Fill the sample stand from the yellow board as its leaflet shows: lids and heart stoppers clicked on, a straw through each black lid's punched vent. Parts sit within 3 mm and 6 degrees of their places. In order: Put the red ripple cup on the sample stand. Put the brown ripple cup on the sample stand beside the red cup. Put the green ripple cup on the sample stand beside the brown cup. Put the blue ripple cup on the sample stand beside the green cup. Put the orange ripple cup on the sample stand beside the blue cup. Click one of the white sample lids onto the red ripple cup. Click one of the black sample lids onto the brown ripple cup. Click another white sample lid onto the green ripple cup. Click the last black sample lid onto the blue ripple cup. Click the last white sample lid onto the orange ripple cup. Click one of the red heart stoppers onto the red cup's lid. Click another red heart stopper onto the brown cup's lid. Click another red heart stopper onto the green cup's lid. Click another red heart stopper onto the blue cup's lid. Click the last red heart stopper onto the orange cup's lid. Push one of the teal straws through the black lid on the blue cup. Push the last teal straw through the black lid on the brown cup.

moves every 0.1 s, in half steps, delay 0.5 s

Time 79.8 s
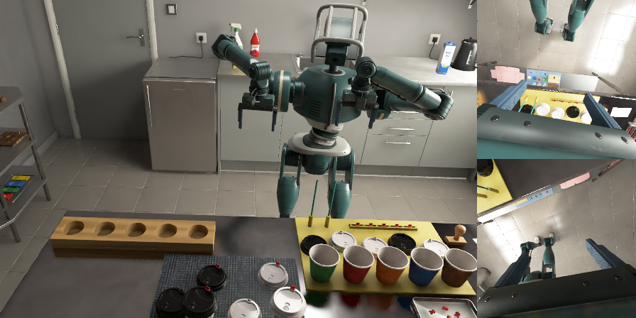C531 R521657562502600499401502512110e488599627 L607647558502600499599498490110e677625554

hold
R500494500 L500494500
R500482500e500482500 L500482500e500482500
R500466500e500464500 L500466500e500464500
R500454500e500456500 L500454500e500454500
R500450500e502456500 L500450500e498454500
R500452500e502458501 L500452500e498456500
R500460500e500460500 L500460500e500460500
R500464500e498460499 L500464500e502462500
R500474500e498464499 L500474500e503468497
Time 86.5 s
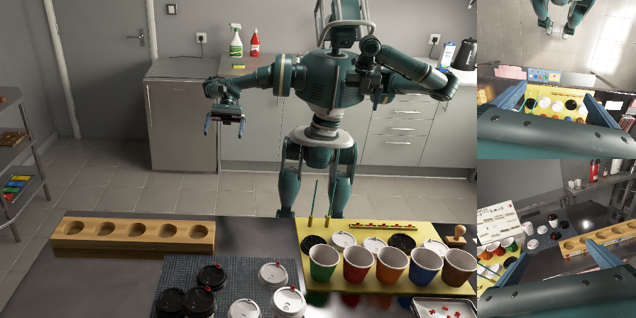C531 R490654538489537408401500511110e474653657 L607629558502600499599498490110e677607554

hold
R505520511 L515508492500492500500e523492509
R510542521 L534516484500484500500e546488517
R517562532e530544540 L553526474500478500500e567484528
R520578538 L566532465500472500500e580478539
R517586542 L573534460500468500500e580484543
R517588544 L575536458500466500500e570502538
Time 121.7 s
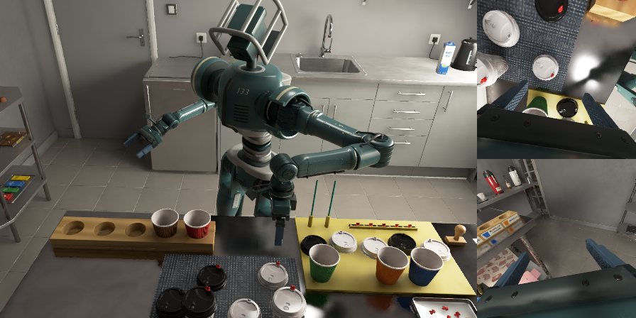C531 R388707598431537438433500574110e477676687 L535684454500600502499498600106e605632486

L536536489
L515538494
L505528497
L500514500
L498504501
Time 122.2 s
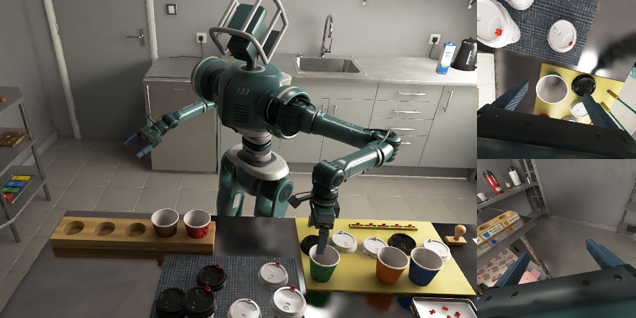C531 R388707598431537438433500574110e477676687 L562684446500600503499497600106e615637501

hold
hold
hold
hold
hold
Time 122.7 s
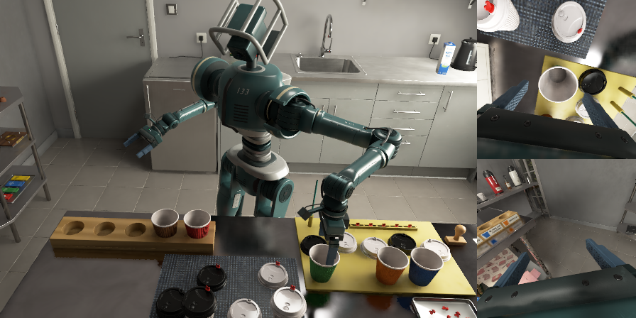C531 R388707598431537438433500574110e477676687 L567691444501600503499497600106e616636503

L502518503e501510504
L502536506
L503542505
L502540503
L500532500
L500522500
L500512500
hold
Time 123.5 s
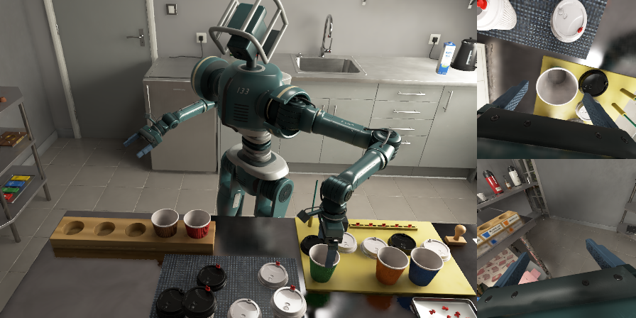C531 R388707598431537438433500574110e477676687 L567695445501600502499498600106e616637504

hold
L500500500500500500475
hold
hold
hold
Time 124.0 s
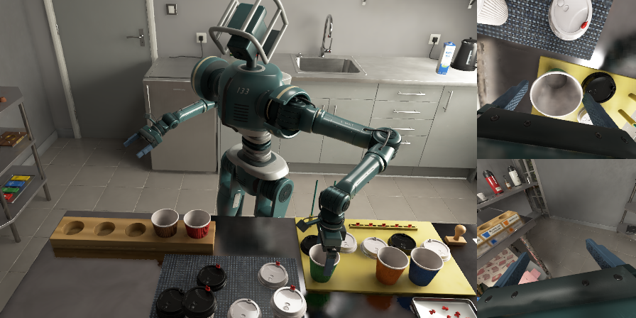C531 R388707598431537438433500574110e477676687 L567703445501600502499498600106e616637503

hold
hold
hold
hold
L500476500
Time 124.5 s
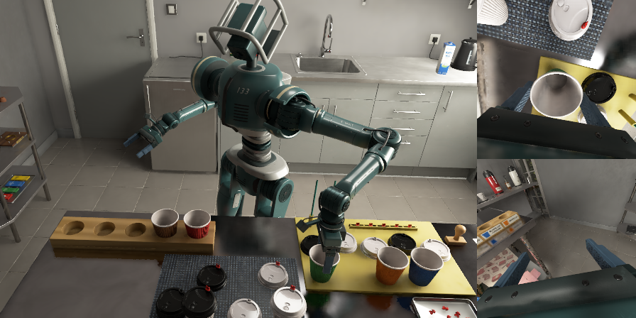C531 R388707598431537438433500574110e477676687 L567703445501600502499498600086e616637503

L500450500e502508506
L497424502
L491408501
L477402506
L461406510e484500470
L442418514
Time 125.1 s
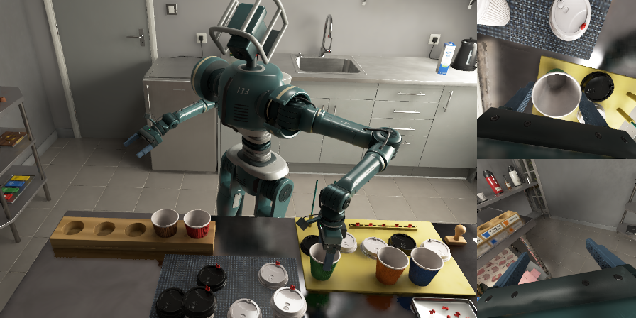C531 R388707598431537438433500574110e477676687 L567699445501600502499498600082e616637503

L425432519
L411452523
L401472526
L396488527
L396496527
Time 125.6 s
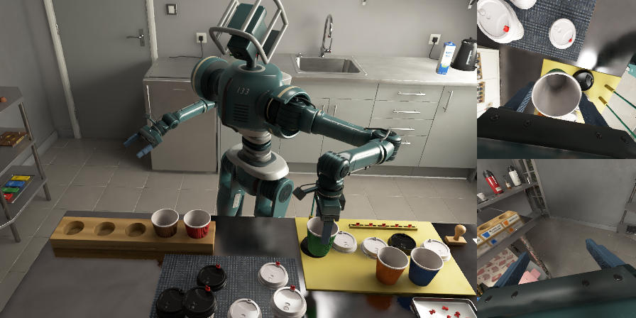C531 R388707598431537438433500574110e477676687 L561675447501600502499498600082e615637501

L398500525
L399500527
L398500525
L398500525
L396502527e411476457
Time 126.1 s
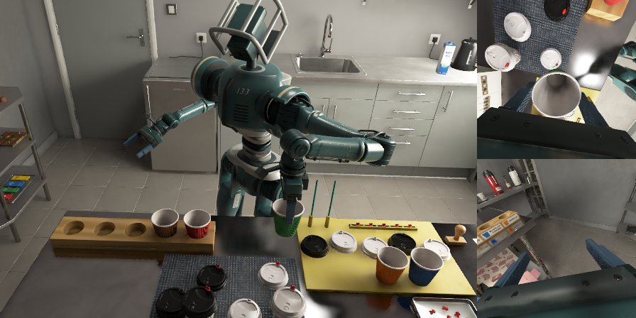C531 R388707598431537438433500574110e477676687 L535665453501600502499498600082e604632485

L396502527
L398498525
L398500525
L398500525
L398500525
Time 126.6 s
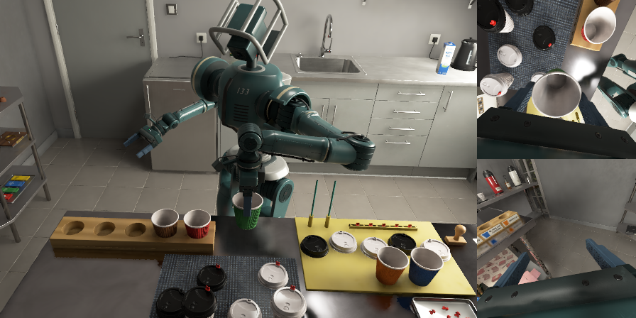C531 R388707598431537438433500574110e477676687 L507665461501600503499497600082e583626470

L398500525
L399500527
L399500527e400490514
L398500525e403488522
L398498525
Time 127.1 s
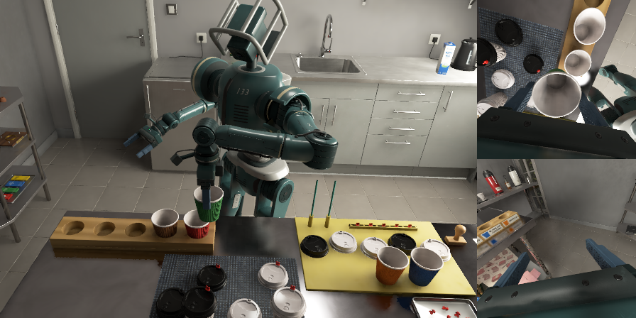C531 R388707598431537438433500574110e477677687 L479666468501600503499497600082e556621462

L398498523
L398500523
L400502524
L410508525
L423520520
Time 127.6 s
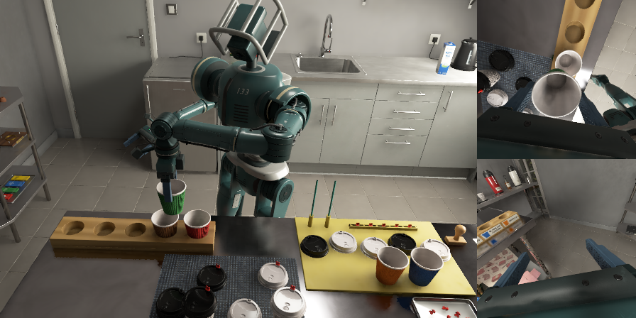C531 R388707598431537438433500574110e477676687 L450666475501600503499497600082e527618465

L449538511
L475552506
L492546499
L498532497
L500516497
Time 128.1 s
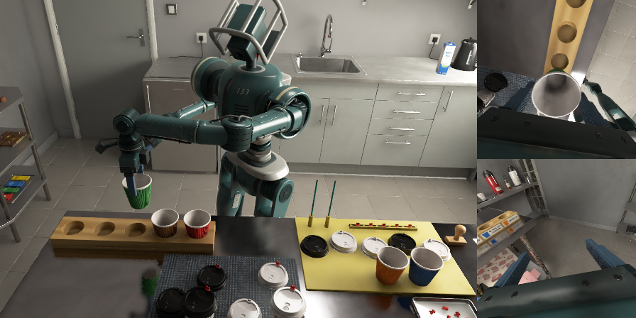C531 R388707598431537438433500574110e477677687 L424667482501600503499497600082e501619478

hold
hold
hold
hold
hold
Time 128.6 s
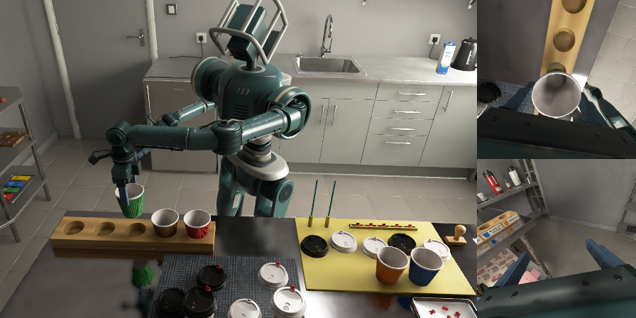C531 R388707598431537438433500574110e477676687 L418677483501600503499498600082e494624483

hold
L500524500
L498552501
L498576501
L500586500
L500576500
L500558500
L500540500
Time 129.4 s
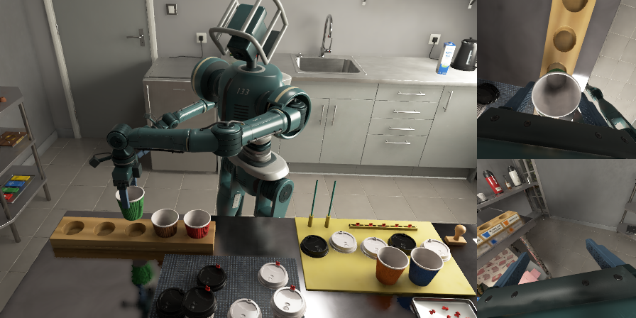C531 R388707598431537438433500574110e477676687 L419681483501600502499498600082e494625483

L500526500
L498512501
hold
hold
L500502500500500500518
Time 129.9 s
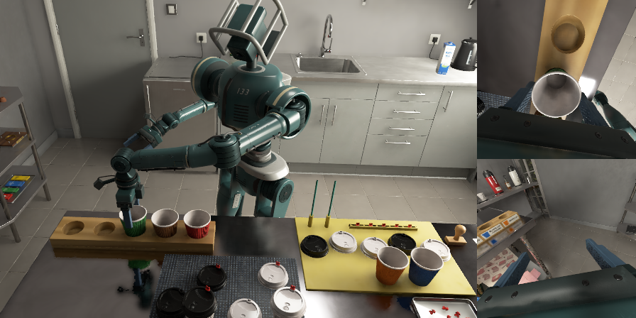C531 R388707598431537438433500574110e477676687 L419700483501600503499497600082e493635484

hold
hold
hold
hold
hold
hold
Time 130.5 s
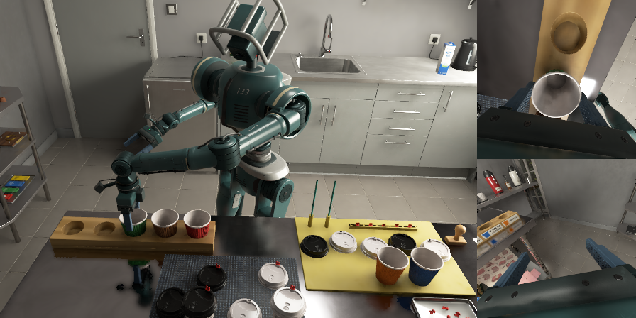C531 R388707598431537438433500574110e477676687 L418702483501600502499498600083e493637484

hold
L502478499
L505454497500502500505
L516442484500506500500
L531444468500510500500
L550462450500514500500
L564482435500518500500
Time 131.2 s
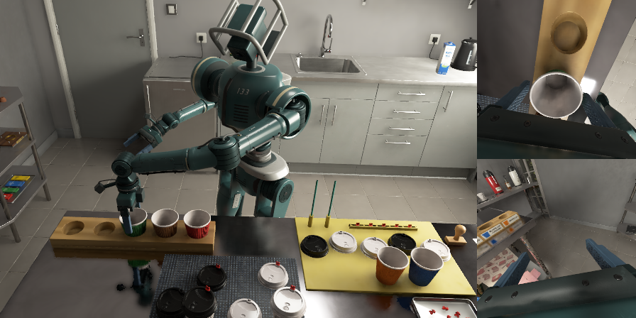C531 R388707598431537438433500574110e477676687 L418702483501600502499498600100e493637484

L571494428502520499500
L573498427502520499500
L573500429500520500500
L571502430500520500500
L564502438500516500500
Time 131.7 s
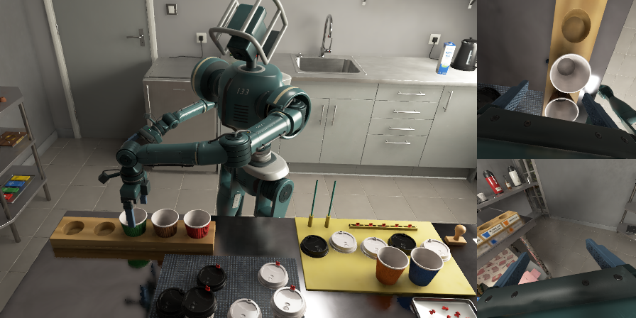C531 R388707598431537438433500574110e477676687 L427690475501600502508498600105e501630477

L553500450500514500500
L536500465499510498500
L521500478500506497500
hold
L502500499500500500500
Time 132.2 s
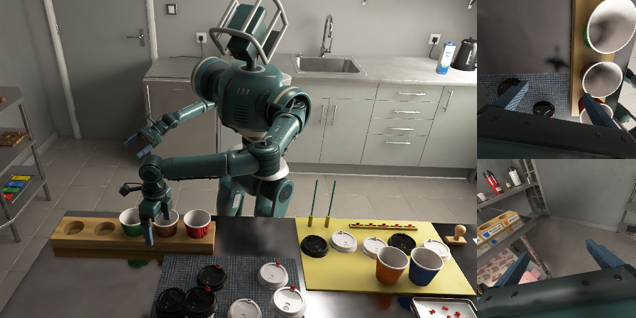C531 R388707598431537438433500574110e477676687 L446689455501600502527498596105e520630466

hold
hold
L500500500 B500500501
B498502507
B495505517
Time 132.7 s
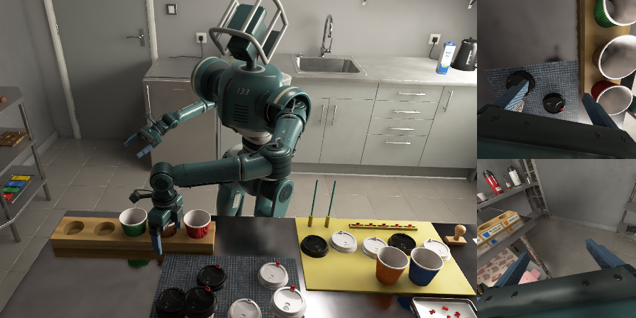C531 R388707598431537438433500574110e477676687 L453689448501600502533497594105e528630464

B492508529
B490510541
B487512552
B484514560
B482516567
B481517572
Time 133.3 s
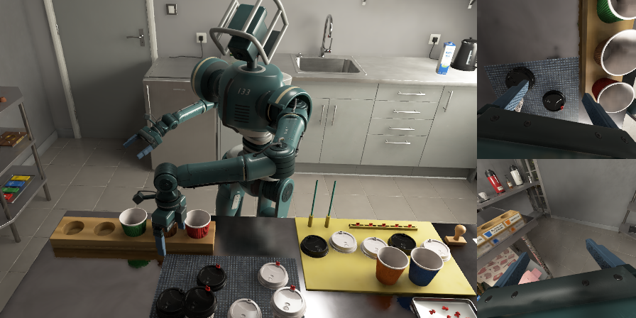C531 R389707595432537436431500573110e476676686 L458689447502600502531498595105e532630464

B480518575
B480518575
B480517574
B481516571
B483515565
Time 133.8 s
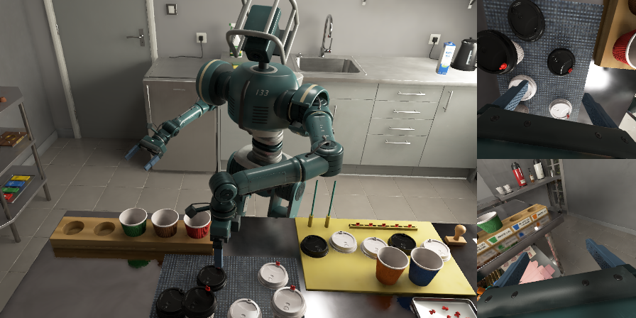C531 R401707568447537424418500557110e468677675 L499689437501600502511498599105e568630469

B485514558
B488512549
B490510539
B493507527
B496503515
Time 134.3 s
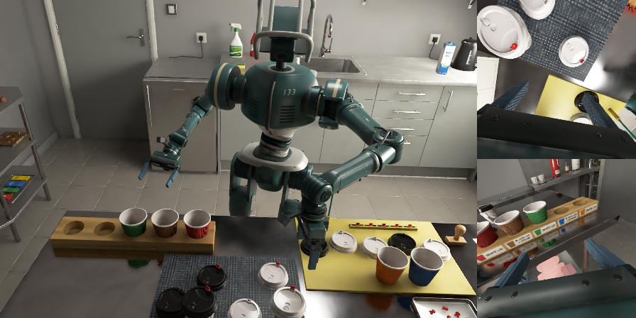C531 R427707537470537412405500532110e460677658 L557689439500600502482498598105e615630489

hold
hold
hold
hold
hold
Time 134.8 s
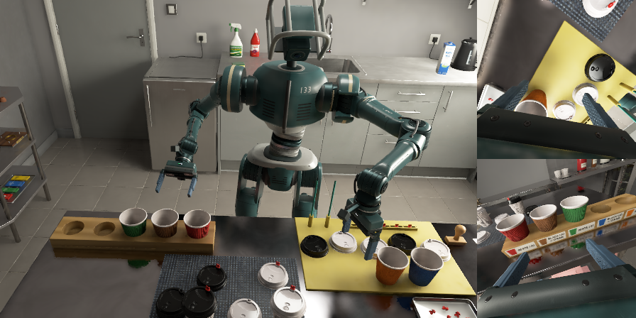C531 R446707522486537408401500515110e458677647 L592689448499600502466498594105e640630507

hold
hold
L522498498500504500500
L549494494500510500500
L575490492500514500500
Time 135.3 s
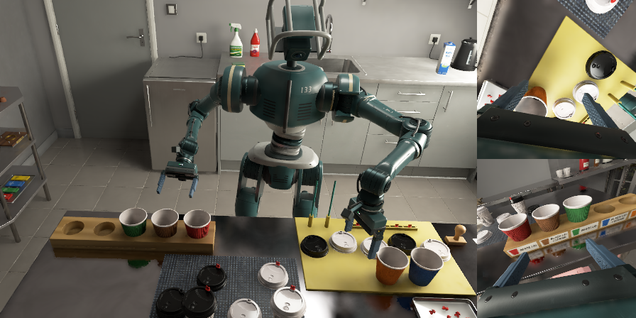C531 R447707521486537408401500514110e458676647 L593689448500600502465498594105e640630508

L593488492500518500500
L601486492500520500500
L603486492500520500500
L603486490500520500500
L601488488500520500500
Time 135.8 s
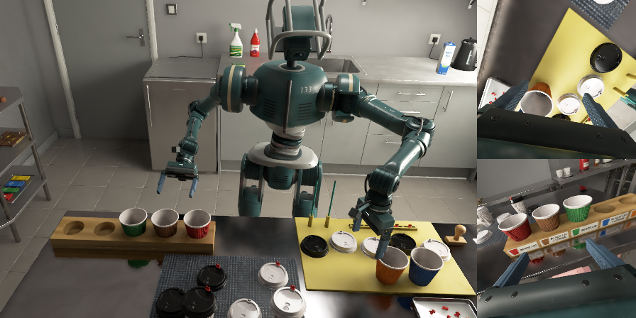C531 R447707521487537408401500514110e458676647 L600688447500600502470498595105e643630509

L591492489500518500500
L577500492500514498500
L555518494500510498500
L532534497500506500500
L514536499
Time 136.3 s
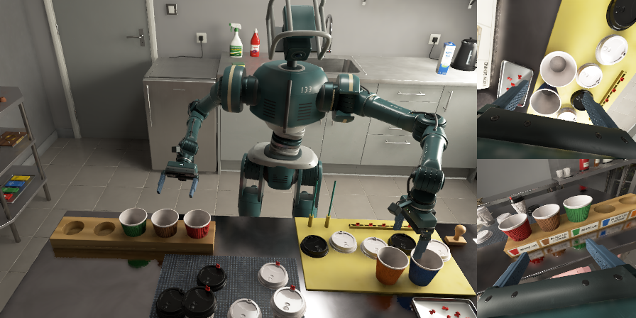C531 R447707521487537408401500514110e458676647 L627685445500600502488498599105e655629516

L502528500
L500514500
hold
L500500500
hold
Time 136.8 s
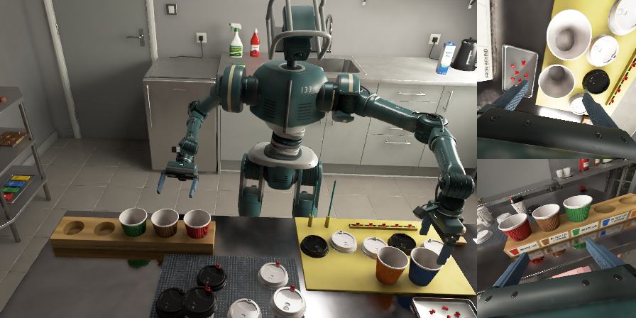C531 R447707521487537408401500514110e458676647 L643689443500600503498497600105e658631519

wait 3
L500518502
L500536502
L500542502
L498540500
L498532500
L498522500
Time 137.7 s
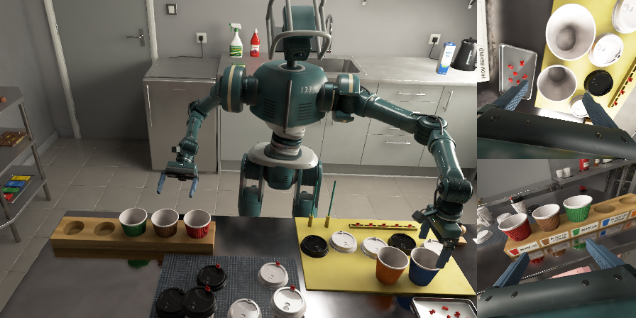C531 R447707521487537408401500514110e458676647 L643692443500600502498498600105e658632519

L500510500
L500504500
hold
L500500500500500500476
hold
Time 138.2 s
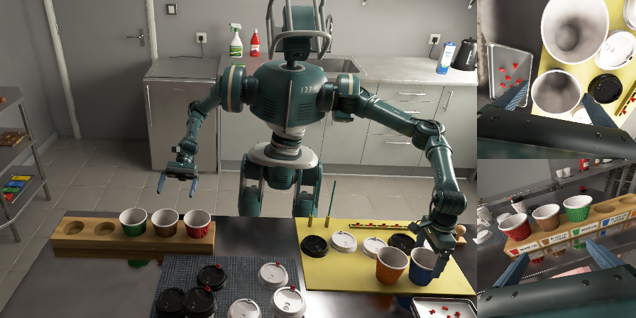C531 R447707521487537408401500514110e458676647 L643702444500600502498498600105e657636519

hold
hold
hold
hold
hold
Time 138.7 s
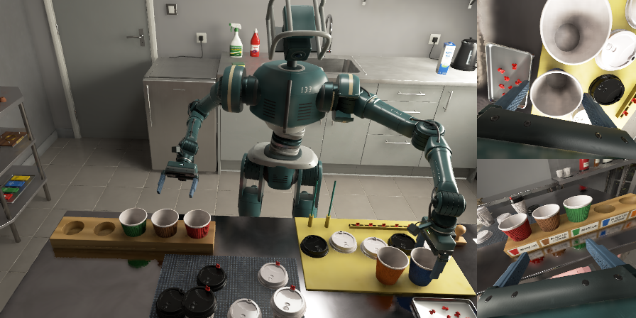C531 R447707521487537408401500514110e458676647 L643703444500600502498498600097e657637518

hold
L500482500
L500460500
L498438500
L498422500e506464502
L500412500e504460504
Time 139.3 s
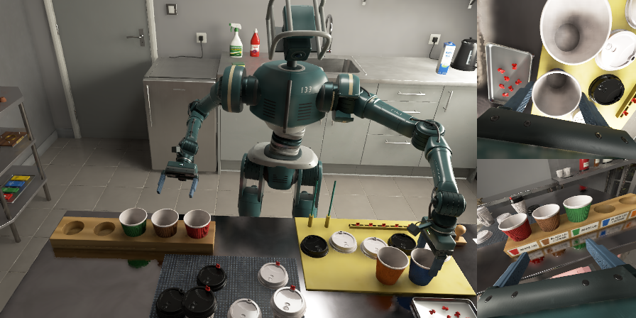C531 R447707521487537408401500514110e458676647 L643703444500600502498498600083e657637518

L500414502
L490426501500498500500
L478442498500494500500
L464464499500488500500
L456484500500486500500
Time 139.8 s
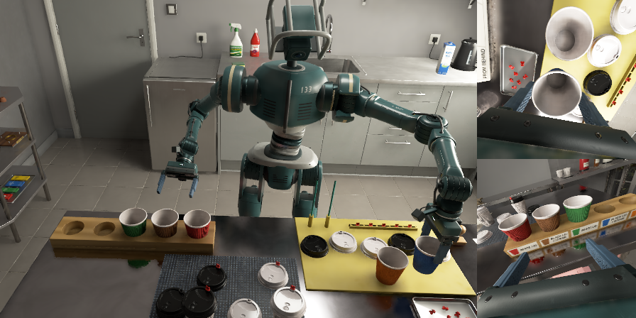C531 R447707521487537408401500514110e458676647 L642688444500600502498498600083e658631519

L462494501502490500500
L474498500502492500500
L488500499
hold
hold
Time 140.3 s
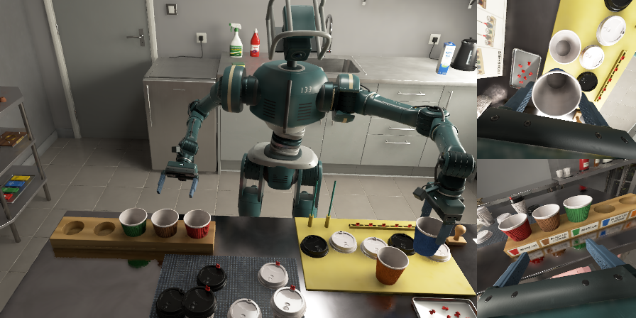C531 R447707521487537408401500514110e458676647 L637672444500600502492498600083e657624519

hold
B501498496
B503493489
B505488482
B506484475
B508480467
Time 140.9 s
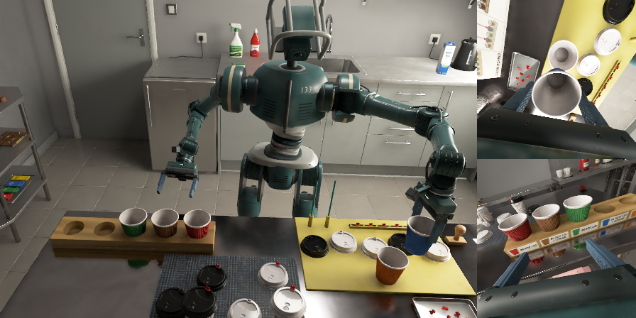C531 R447707521487537408401500514110e458676647 L632672444500600503487497599083e655624517

B509477461
B510473456
B511470451
B512467446
B513465443
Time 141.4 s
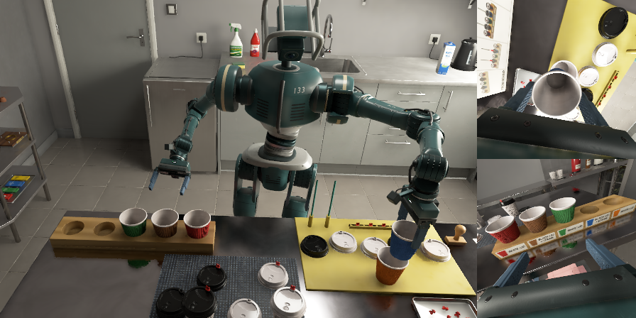C531 R436707527481537409402500521110e456676651 L616672438500600503494497600083e646624511

B514463441
B514462439
B513462438
L501498502498500501500 B513463439
B513463441
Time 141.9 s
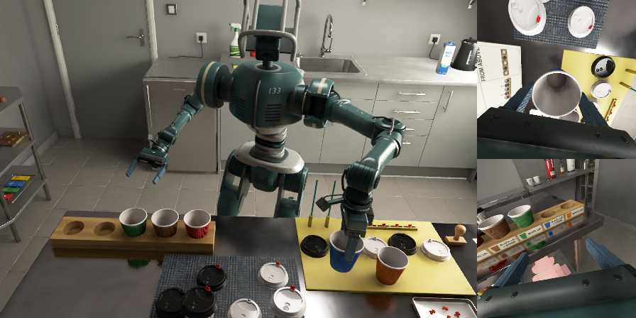C531 R408707547464537414408500538110e450676664 L568672426501600503512497599083e613624493

L502500499 B513465443
B512467445
B511469449
B511472454
B510475460
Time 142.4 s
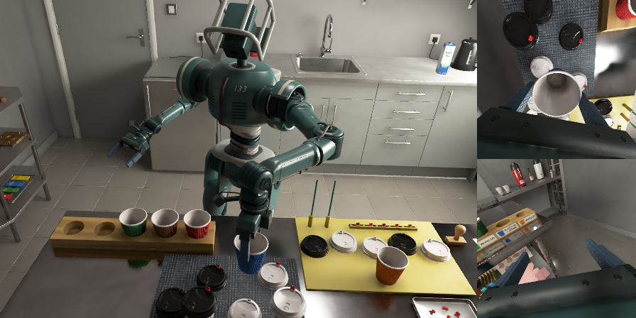C531 R378707579445537425419500559110e446676684 L505671425501600502535498594083e565624480

B508479466
B506484473
B505488480
B503492487
hold
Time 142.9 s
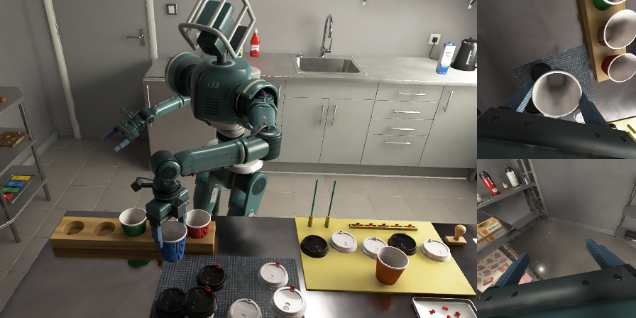C531 R359707611432537437432500573110e446676701 L454671435502600502553498585083e522624477

hold
hold
hold
hold
L498500501
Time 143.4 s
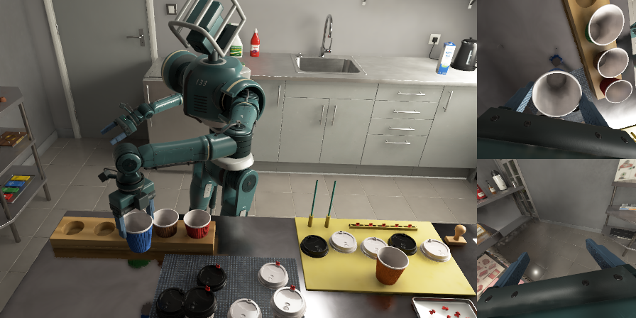C531 R353707626427537443438500579110e448676709 L433672442502600501559498580083e501624479

hold
hold
L484500515500494500500
L468498534500486500500
L449496551500478500500
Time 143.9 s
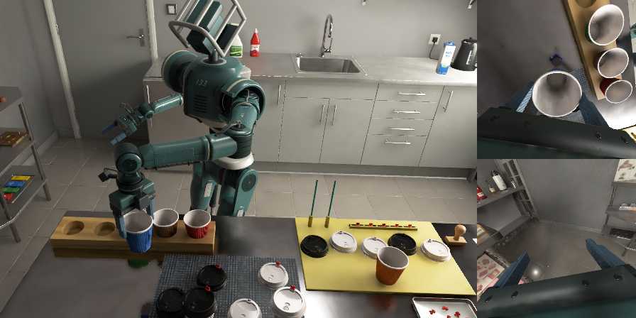C531 R353707625427537443438500579110e448676709 L434672442501600501559498581083e502624479

L438496563500472500500
L432496568500470500500
L430494569500470500500
L430494572500470500500
L430496572500470500500
L431496571500468500500
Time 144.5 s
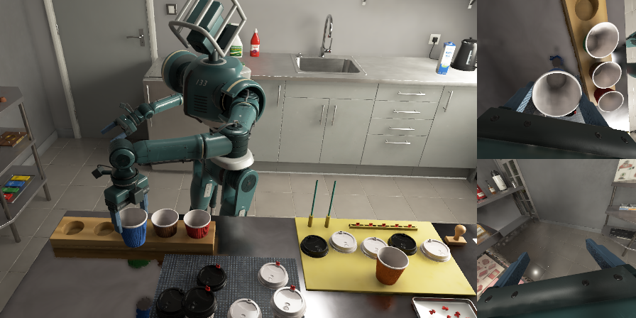C531 R353707625427537443438500579110e448676709 L427671448501600502551498586083e498624479

L433496570501468502500
L438498563501472502500
L446504554500478500500
L462522536500486500500
L479538519500492500500
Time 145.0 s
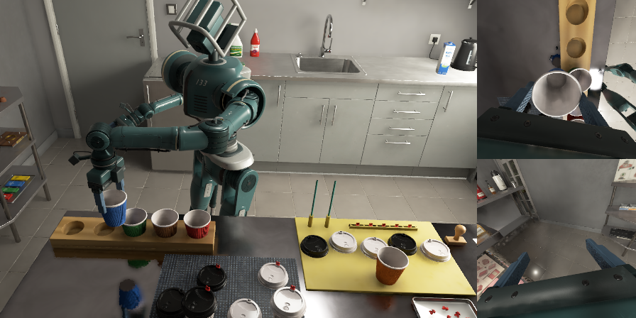C531 R353707625427537443438500579110e448676709 L409670467501600502525498597083e483623483

L492538506
L498526501501498502500
L500512500
L500502500500500500500
L500500500
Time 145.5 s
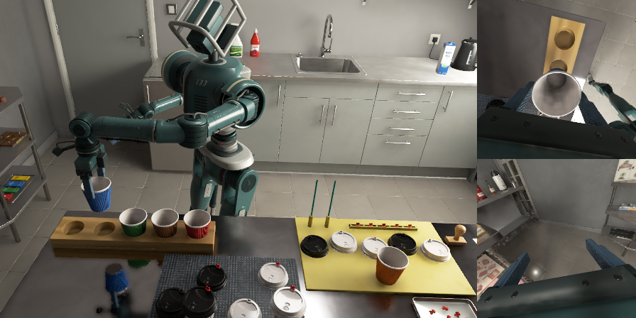C531 R353707625427537443438500579110e448677709 L394671483501600502501498600083e469623489

hold
hold
hold
hold
L500524500
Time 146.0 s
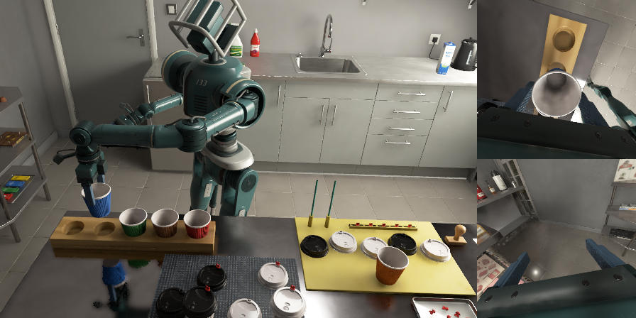C531 R353707625427537443438500579110e448676709 L393677484501600503499497600083e468626490

L502550499e502514499
L502576499
L500586500
L498578501
L500558500
L500538500
L500526500
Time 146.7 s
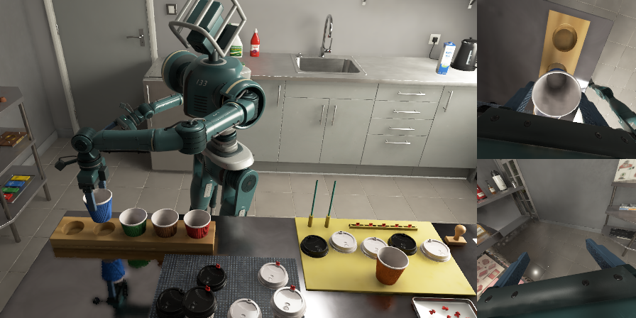C531 R353707625427537443438500579110e448677709 L393685483501600502499498600083e468628490

L500512500
hold
L500502500
hold
L500502500500500500518
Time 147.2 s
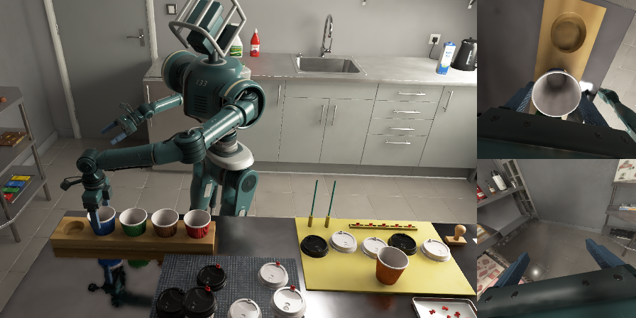C531 R353707625427537443438500579110e448677709 L393702483501600503499497600083e467636490

hold
hold
hold
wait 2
L502478499
L503456495500502500505
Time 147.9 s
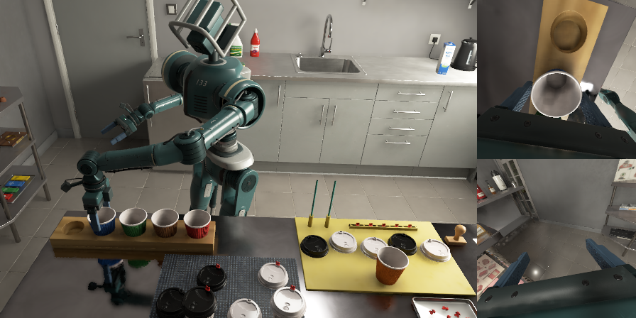C531 R353707625427537443438500579110e448677709 L393703484501600503499497600094e467637490

L515442483500506500500
L530444470500512500500
L548460451500520500500
L561482438500526500500
L567494430500528500500
L568498432500528500500
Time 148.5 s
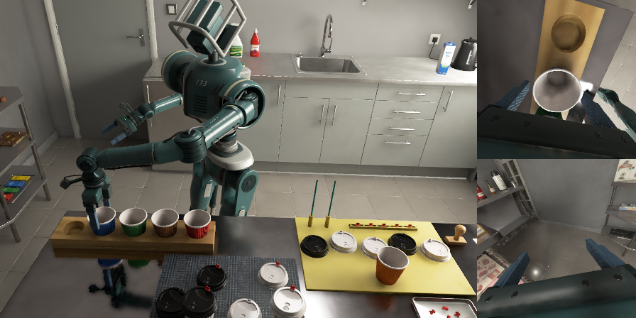C531 R353707625427537443438500579110e448677709 L393698483500600503500497600101e468635490

L562498440502524499500
L551500451500520497500
L534502465499514498500
L519502479500508500500
L510500490500504500500
